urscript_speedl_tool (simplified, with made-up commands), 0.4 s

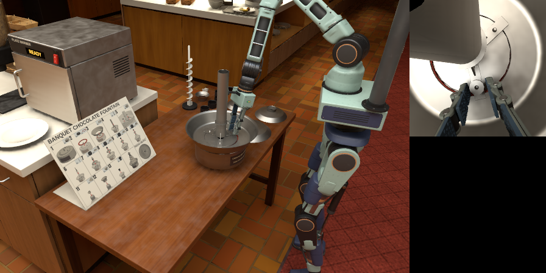R 141 784 1279, -20 97 -10, -45 0 89, 31. Base. Camera 923, 1 54 84, 100 -1 0

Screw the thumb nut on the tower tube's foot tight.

speedl(in_tool([0.002, 0.007, -0.002, 0.27, 0.00, -1.18]), a=5)
rq_move(198)
set_base([0.000, 0.000, 0.000])
